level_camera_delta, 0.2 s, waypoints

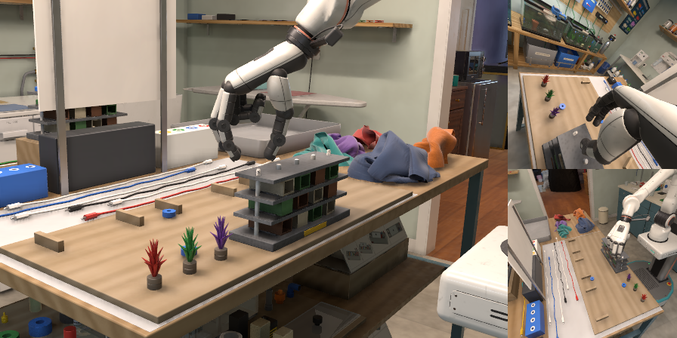R 4 203 1017, 0 100 3, -100 0 -1, 40, tips 22 36 176, 34 97 178, 9 97 177, -14 57 93, -30 56 84. Base. Camera 1233, 1 23 97, 100 -3 0

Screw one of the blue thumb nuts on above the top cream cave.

R479499481499481500504t500497501i500502500m500502501r500500502l501500500 B500500500
